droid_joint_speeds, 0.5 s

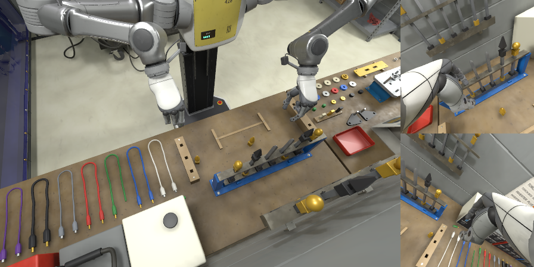R joints 95 99 -81 139 76 -67 68, 537 -330 1203, 0 0 -100, 100 -1 0, 20, tips 14 25 134, 16 77 135, 7 47 80, -11 43 71. L joints 95 63 -97 130 49 -56 104, 609 89 1093, 0 -23 -97, -100 7 -1, 25, tips 14 -22 134, 16 -80 135, 7 -47 80, -11 -43 71. Torso joints 763. Base. Camera 879 -390 1727, -44 18 -88, 38 92 0

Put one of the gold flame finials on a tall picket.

[0.01, 0.00, 0.01, 0.00, 0.01, -0.01, -0.01, 0.81, 0.000, 0.000, 0.000, 0.000, 0.000, 0.000, 0.000, 0.000, 0.000, 0.000, 0.000, 0.000, -0.40, -0.34, -0.10, -0.10, -0.59, -0.10, 0.26, 0.76, 0.000, 0.000, 0.000, 0.000, 0.000, 0.000, 0.000, 0.000, 0.000, 0.000, 0.000, 0.000, -0.004, 0.000, 0.000, 0.000]
